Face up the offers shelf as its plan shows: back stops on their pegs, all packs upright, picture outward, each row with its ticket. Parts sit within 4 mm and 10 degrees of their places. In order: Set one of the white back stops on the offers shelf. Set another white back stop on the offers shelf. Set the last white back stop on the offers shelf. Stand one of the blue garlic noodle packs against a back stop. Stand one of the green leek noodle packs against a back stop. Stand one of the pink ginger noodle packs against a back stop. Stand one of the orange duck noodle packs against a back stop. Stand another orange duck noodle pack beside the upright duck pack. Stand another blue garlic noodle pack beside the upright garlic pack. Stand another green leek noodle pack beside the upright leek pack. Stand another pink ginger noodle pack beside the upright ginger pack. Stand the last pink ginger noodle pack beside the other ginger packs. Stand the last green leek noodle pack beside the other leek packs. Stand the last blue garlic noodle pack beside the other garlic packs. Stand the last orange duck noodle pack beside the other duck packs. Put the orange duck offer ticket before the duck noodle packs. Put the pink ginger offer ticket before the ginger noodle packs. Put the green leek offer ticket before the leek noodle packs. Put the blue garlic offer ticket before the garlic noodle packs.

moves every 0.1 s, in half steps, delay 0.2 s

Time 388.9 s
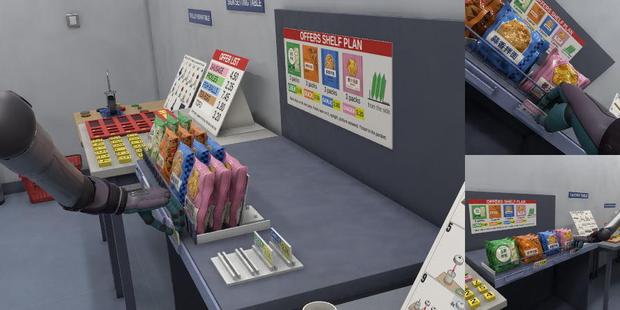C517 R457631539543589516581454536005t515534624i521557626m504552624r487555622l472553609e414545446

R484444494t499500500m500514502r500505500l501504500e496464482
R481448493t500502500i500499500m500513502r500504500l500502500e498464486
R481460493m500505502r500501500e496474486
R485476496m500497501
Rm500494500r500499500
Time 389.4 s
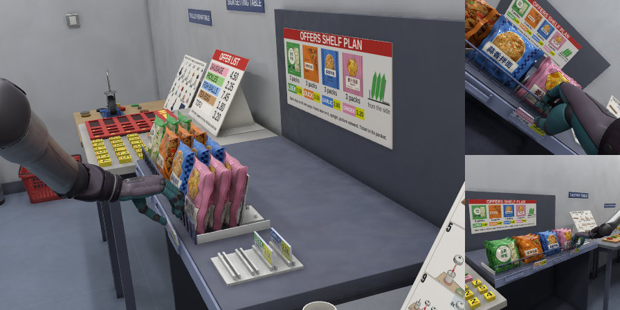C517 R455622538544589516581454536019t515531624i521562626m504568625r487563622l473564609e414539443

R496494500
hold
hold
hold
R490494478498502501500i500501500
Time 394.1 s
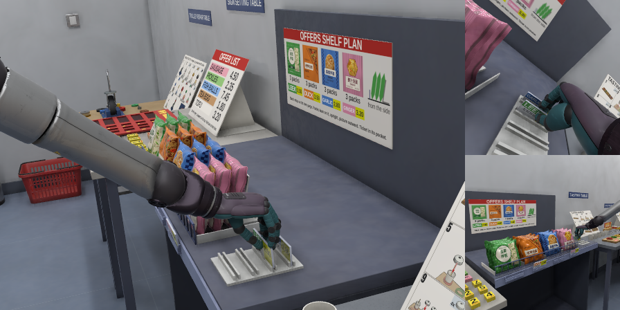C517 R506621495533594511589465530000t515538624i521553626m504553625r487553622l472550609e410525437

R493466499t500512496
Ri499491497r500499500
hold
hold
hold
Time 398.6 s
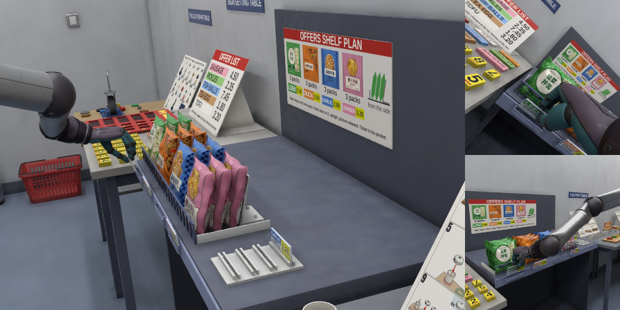C517 R413624655544589514580454538000t515538624i521553626m504552625r487551622l472550609e397556558

hold
hold
R500498496
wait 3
R498496496
Re498486510
Re498476514
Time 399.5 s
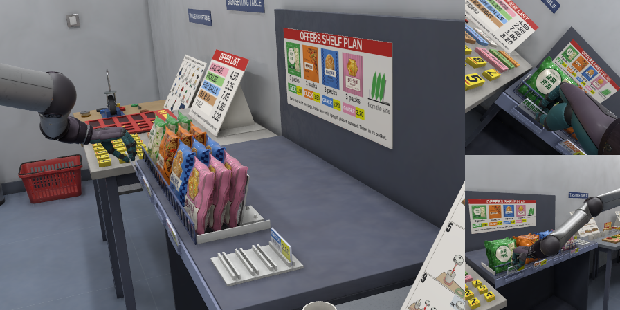C517 R413624655544589514580454538000t515538624i521553626m504552625r487551622l472550609e398556557

Re496468520
R501504497497504499500
R505512497497508497500
R506520499495508498500
R508522498
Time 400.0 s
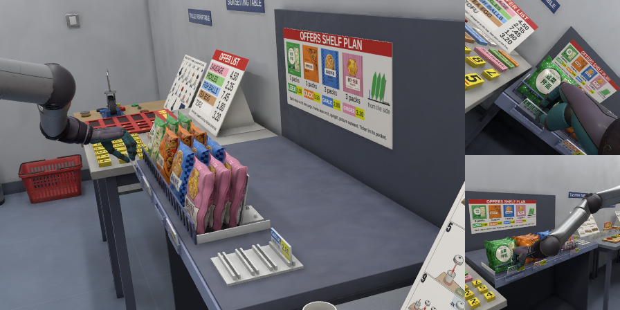C517 R414624655545589513581454537000t515538624i521553626m504552625r487551622l472550609e396552560

R507516501i500493498r501497499
R510508502
R511502504
R511498504
R511500504
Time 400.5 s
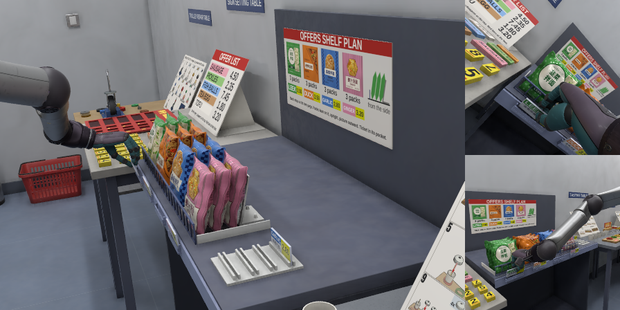C517 R416628656545589510581454536000t515538624i521553626m504552625r488550622l472550609e393554562

R514504502502500499500
R513512500
R511516499e486504509
R505516497e485498511
R504512498e487496510
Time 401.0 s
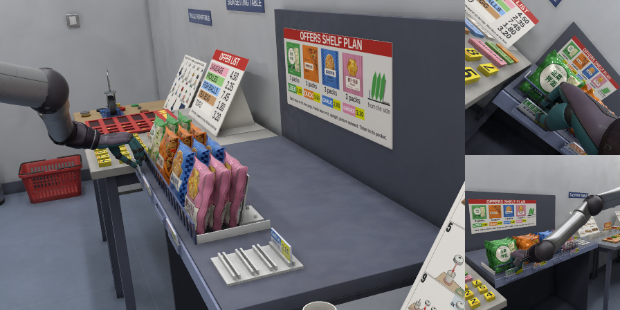C517 R418630656545589511581454536000t515538624i521553626m504553625r488552622l472550609e392554562

Re489496510
hold
hold
hold
R504496498t500511497i499494498
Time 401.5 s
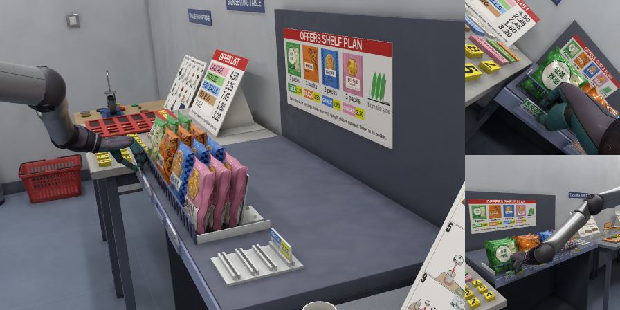C517 R418632657545589511581454536000t515537624i521553626m504552625r488552622l472550609e391553564

Rt500505498i500497499m500499499r500499499
R505494497t500499500i500501500m500501500r500501500
R504490498t500498500i500503500m500503500r500503500l500503500
R504480498t500496500i500505500m500505500r500504500l500505500
R499466498t500494499i500511499m500509500r500511500l499512500
R493450494t500494500i500508500m500511501r500508499l500509500
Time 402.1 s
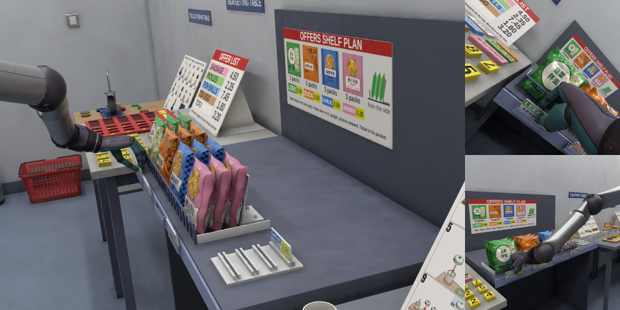C517 R419631657545589511581454536004t515535625i521555626m504553625r488554622l472551609e391553564

R484442490t500498500i500504500m500512502
R482446489t500501500m500510502l501505500
R481458491m500503501
R486474493i500499499m500498500l500503500
Rt500501500m500496500
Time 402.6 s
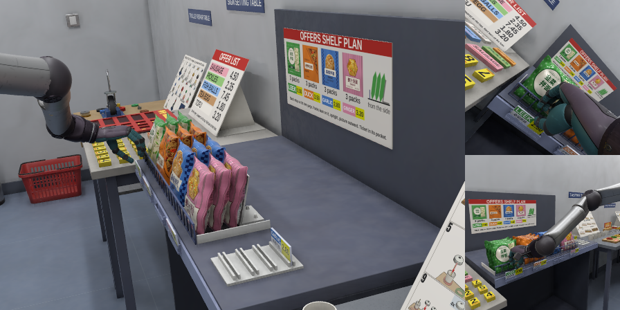C517 R417622656546588511581454535019t515530624i521562626m504566625r488562621l473563609e396546563

hold
hold
hold
hold
R493476479i500501500
R491454456e543474474
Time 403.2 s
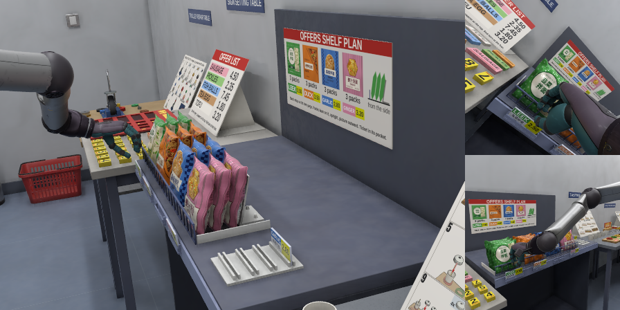C517 R416619655546588511581454535015t515532624i521561625m504562626r488562621l473565609e396545563

R505434421501500502500e575458448
R524428394499502503500e592454422
R544430372499502503500
R555438362500502504500
R565444360
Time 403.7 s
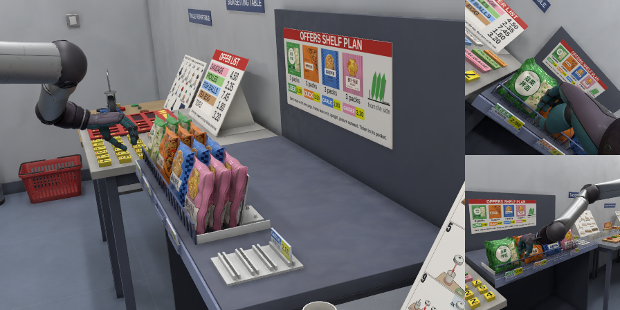C517 R418608640545589511582454535016t515532624i521562625m504562626r488562621l473565609e411537551

R570450360500502504500e577450372
R574454360500502504500e567452363
R578460358e557450357
R580462359500502504500
R582468358e532446349
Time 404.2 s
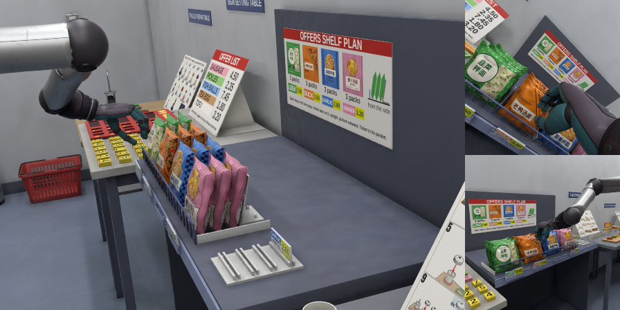C517 R433597611542590511583457534016t515532624i521562625m504562626r488562621l473565609e428526523

R583470360500502504500e519448341
R583472360500502504500e506448341
R583476360500502504500e491450348
R584476362e480448351
R586480361502502504500e468450354
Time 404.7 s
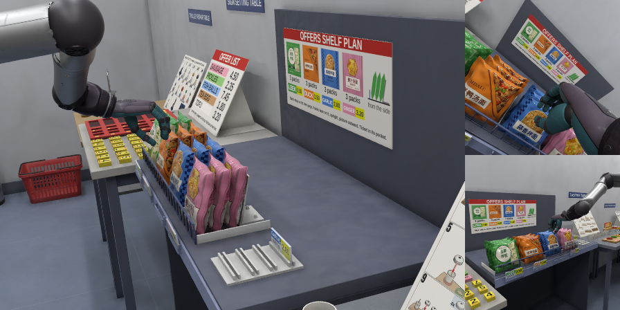C517 R451591582540591510585459533016t515532624i521562625m504562626r488562621l473565609e432514490

R587482363500502504500e459452363
R588486362500502504500e451458375
R588490367e446464384
R590494366502502504500e445470400
R591498368e446476411
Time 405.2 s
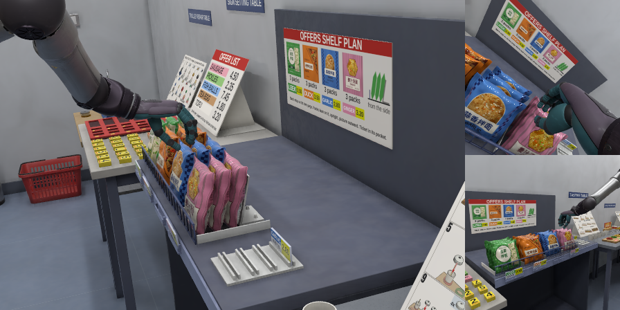C517 R470588553537592510587461532016t515532624i521562625m504562626r488562621l473565609e423504462

R591504368502502504500e449482422
R592510370e456496434
R594518370502502504500e463506444
R595528372e473518455
R595542377502502504500e484536466
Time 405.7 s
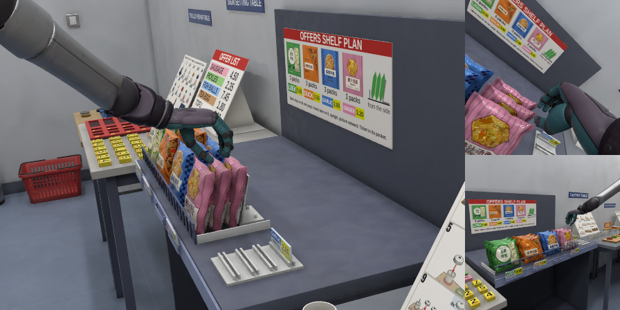C517 R489590526535593510588463531016t515532624i521562625m504562626r488562621l473565609e413501445

R592554385e495554476
R582568401499502503500e503572483
R570578422e507582490
R548580447
R532576470
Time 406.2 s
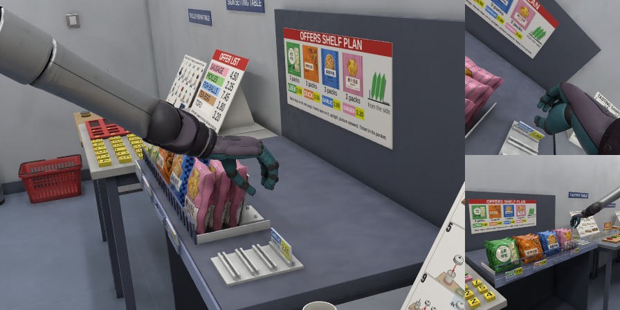C517 R509602503533594510589466530016t515532624i521562625m504562626r488562621l473565609e412512440

R519558484
R513542494
R505522497
R500510500
hold
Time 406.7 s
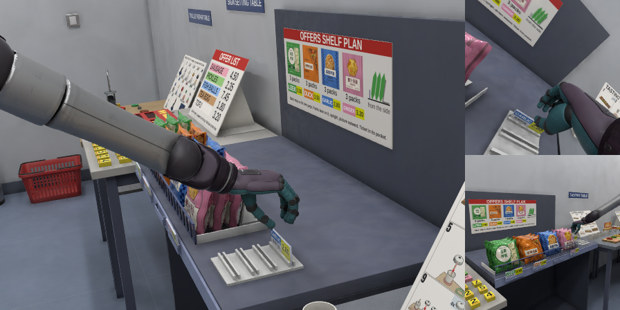C517 R514614498533594510589466530016t515532624i521562625m504562626r488562621l473565609e413525441

hold
R498498501
hold
hold
hold
R497498503
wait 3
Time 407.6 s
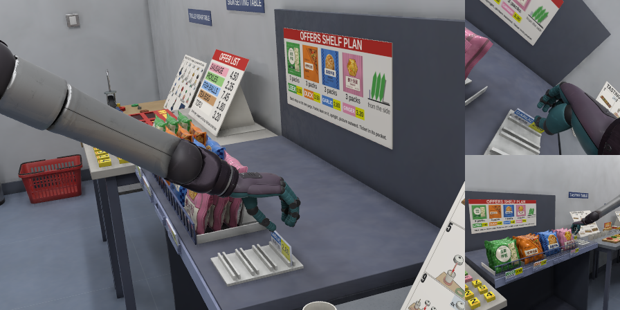C517 R514615499533594510589466530016t515532624i521562625m504562626r488562621l473565609e413526441

hold
R498514501503500501500
R498530501
R496540500
R496538500
R496530500
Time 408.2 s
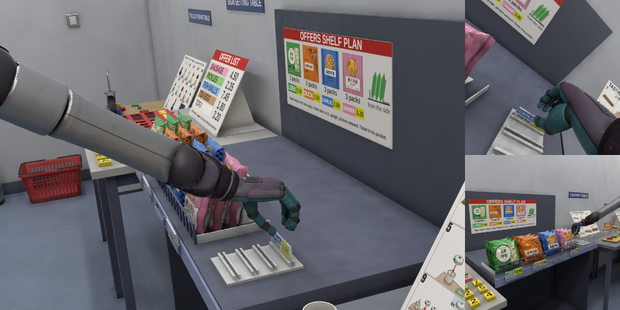C517 R514619499532594511589466529016t515532624i521562625m504562626r488562621l473565609e413530441

R498522501
R498514501
hold
hold
hold
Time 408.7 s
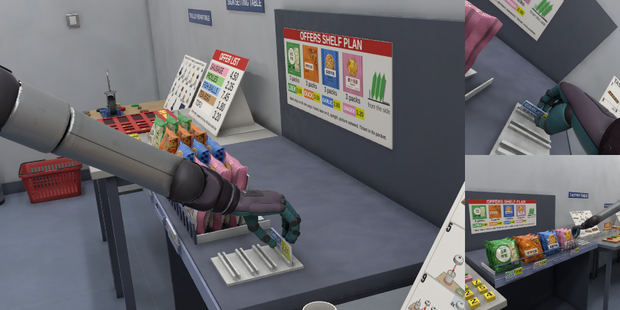C517 R514624499532594511589466529016t515532624i521562625m504562626r488562621l473565609e413535441

Rt500505500i500496500m500495500r500496500l500495500
hold
Ri500496500m500494500r500496500l500495500
Rt500504500i500496500m500494500r500495500l500495500
Rt500504500i500496500m500494500l500495500
Rt500504500i500496500m500495499r500495500l500495500
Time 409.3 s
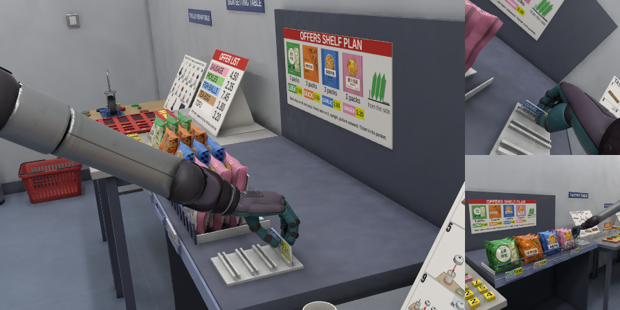C517 R514624499532594511589466529006t515536624i521558625m504557626r488558621l473559609e413535441

R498496501t500499500i500495500m500499499r500495500l500496500
R498486501i500495500r500500499
R496472502t500506498i500499499m500497499r500499500l500496500
R493454499t501512497i499499499m500496499
R490446498t501516495i499498498m500496499r500499500
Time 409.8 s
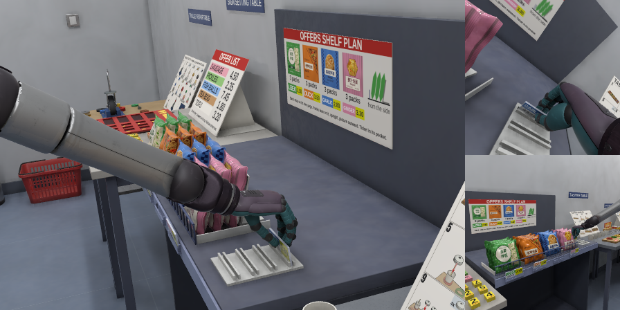C517 R514623499532594511589466529003t515535625i521552626m504553625r487554621l472553609e413533441

R490448498i499495498m500496498r500498499
R491460500t501512496i500493497m500495498
R494476501
Rt500511496
hold
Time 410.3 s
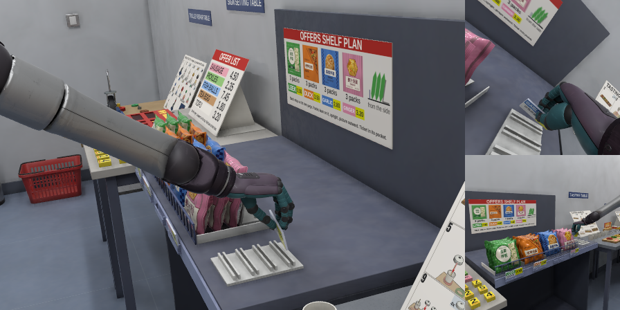C517 R512613498533594511589466529000t515539624i521555625m504552626r487552621l472550609e412524440

hold
hold
hold
Re506486508
Re511478515
R496496500e511474515
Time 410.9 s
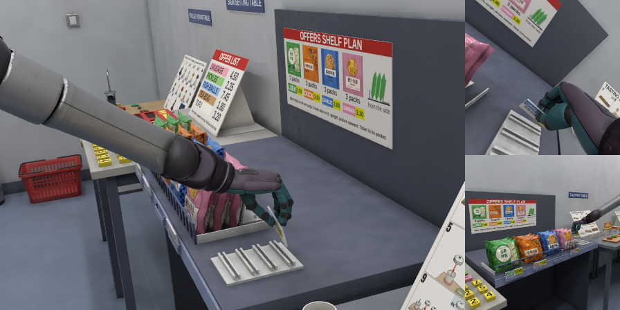C517 R512613498532594511589466529000t515539624i521554625m504552626r487552621l473550609e413523440

R472496497e497472499
R439496493499498498500e477480473
R396498489e451482446
R365496485498496496500i499494498m501495497e432492430
R344494486499496494500e418494423
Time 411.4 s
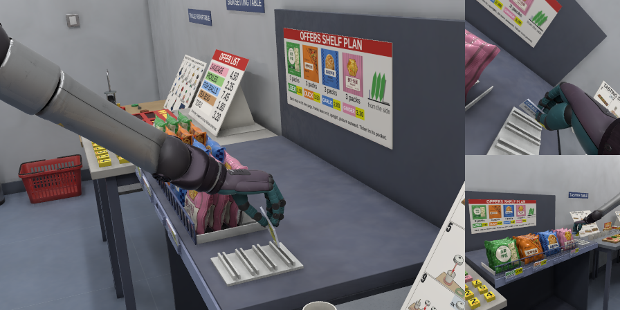C517 R504613497533594511589465530000t515539624i521554625m504552626r487552621l472550609e410518437

R336494488499496494500e406500420
R332494494499496494500e406506429
R333496505500496496500e411510440
R343498537498494496500e438518460
R361500575497494495500
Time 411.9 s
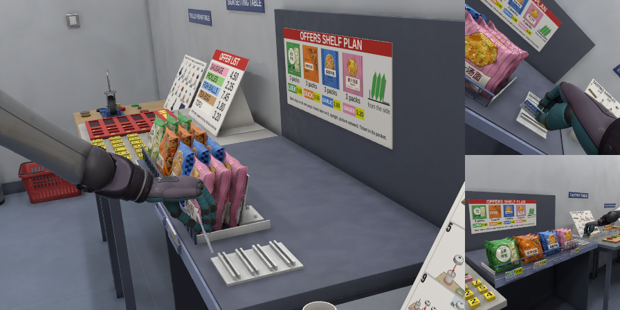C517 R471611495537592511586462532000t515539624i521554625m504552625r487552621l472550609e391517421

R390504615497494495500
R415506641499494494500e573568548
R432506653497494495500t499511497e589588569
R440504656497494495500
R441504657497496495500e593604602
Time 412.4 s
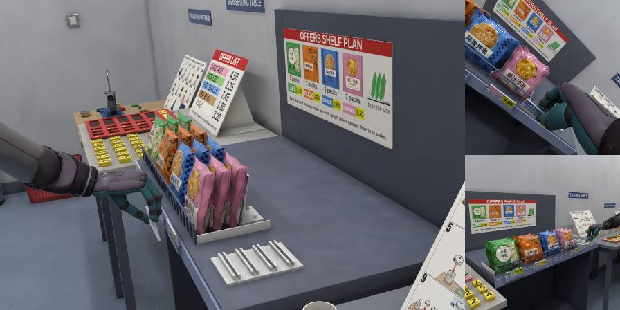C517 R448612518540591512583458536000t515539624i521554625m504552625r487552621l473550609e397528425

R442504657499496494500e586608619
R448508654499496494500e580602635
R459514649499496494500e582572654
R472522641e577546663
R489528633e567524663
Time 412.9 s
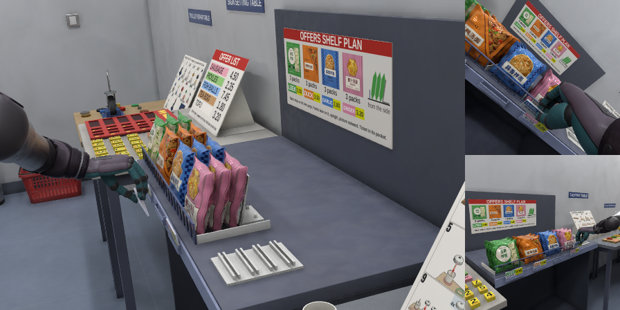C517 R438614550544589512580455539000t515539625i521554625m504552625r487552621l473550609e416549451

R500532615
R507532596
R508532565
R508530536
R504522514
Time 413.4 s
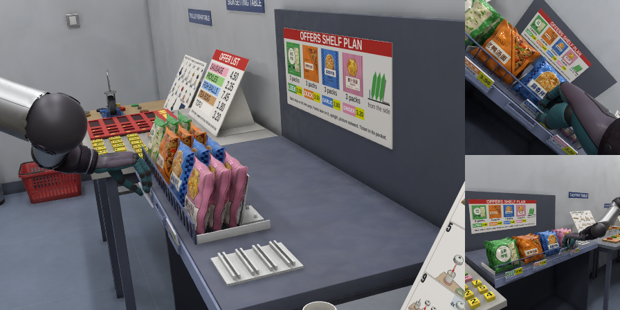C517 R437620574545589512580455540000t515539625i521554625m504552625r487552621l473550609e425555478

hold
hold
hold
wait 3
R500500496
hold
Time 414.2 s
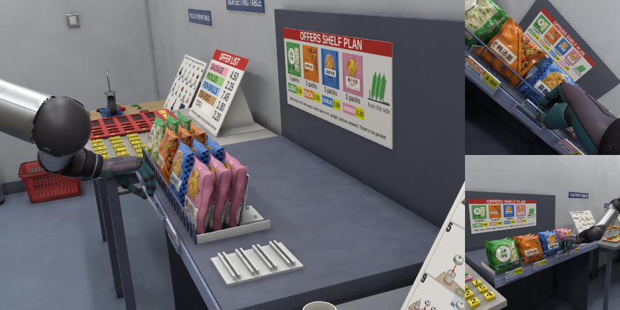C517 R438623576545589512580454540000t515539625i521554625m504552625r487552621l473550609e425556480

hold
R499498498
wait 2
R503508503
R507518506e503498516
R510526507e506494523
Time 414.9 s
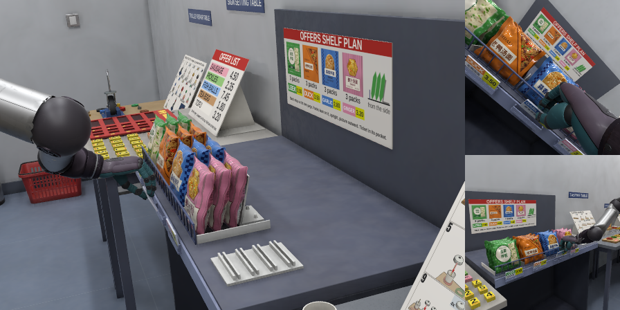C517 R438624576545589512580454540000t515539625i521554625m504552625r487552621l473550609e425556480

R509524505e509488524
R508516503t498511496i500495498m500494497e507490519
R509506505
R510500507
R512500508
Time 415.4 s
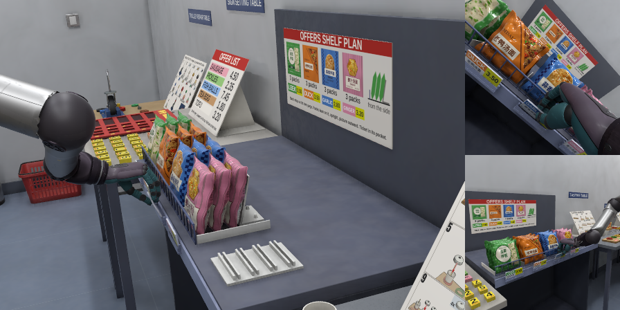C517 R441628577545589512580454540000t515539625i521554625m504552625r487552621l473550609e426555484

R516502506
R520508504
R519512502
R513516500
R506516499
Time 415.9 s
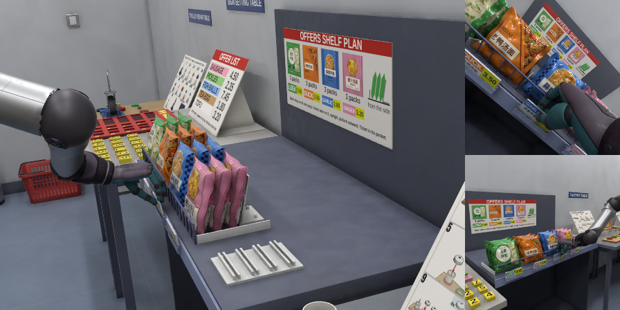C517 R444629578544589512580455540000t514539625i521555625m503552626r487553621l473550609e426554485

R504514498
R504508500501500497500
hold
hold
hold
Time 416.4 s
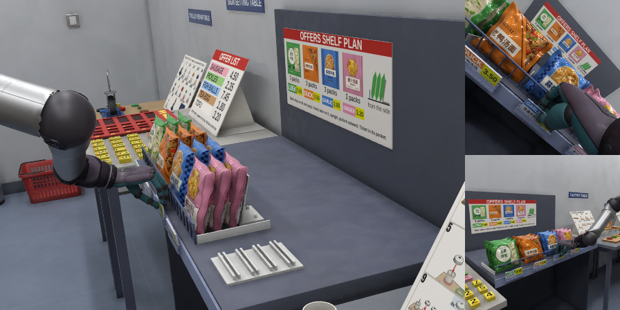C517 R444631579545589513580454540000t514538625i521555625m503552626r487553622l473550609e426555486

Rt500506498i500498499m501497498
R506502499t501500500i500500501m500499500r500499500
R506500499t500498500i500502500m500502500r500502500l500502500
R504498500t500496500i500504500m499505500r500504500l500505500
R504486500t500494499i500507499m500509500r500508500l499513501
R502470499i500505500m500510500r500508500l499510500e503490492
R494452496i500503500m500513501r500505500l500506500e507480486
